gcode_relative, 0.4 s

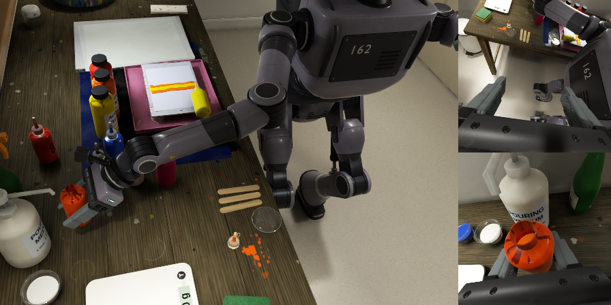R 402 -814 95, 9 -79 -61, -99 -11 0, 52. L 356 85 367, -12 -73 -68, -99 5 12, 94. Camera 929 -669 826, -64 23 -74, 25 96 9

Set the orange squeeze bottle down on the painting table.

T1 G91 G1 X6.9 Y28.3 Z15.4 A7.4 B-3.1 C8.2 S42.1
